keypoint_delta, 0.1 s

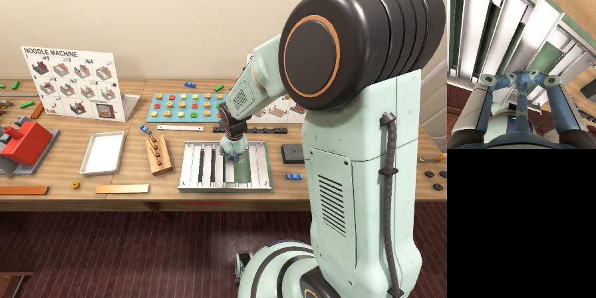R 40 632 364, 3 100 -1, 100 -3 -1, 0, tips 0 -8 143, 5 4 143, -4 4 143. Base. Head 0 57. Camera 696, 0 84 54, 100 0 0

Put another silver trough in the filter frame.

R500510499465501502537498500t500525482i469481468m531481468 B500500500
